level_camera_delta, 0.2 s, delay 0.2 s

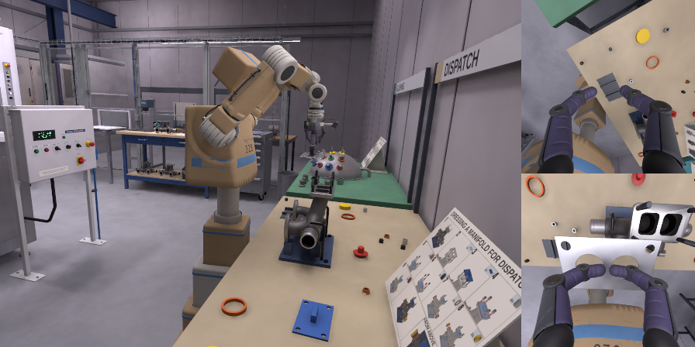R 208 190 1197, 0 100 0, -27 0 -96, 4, tips 0 -11 130, 0 9 131. L 282 169 1602, 0 100 0, 78 0 -62, 34, tips 0 26 146, 0 -25 147. Base. Camera 523, 1 22 98, 100 -4 0

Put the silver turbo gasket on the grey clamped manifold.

R503503482500500500496t500507495i500488493 L500500500500500500501t500500500i500500500 B500500500
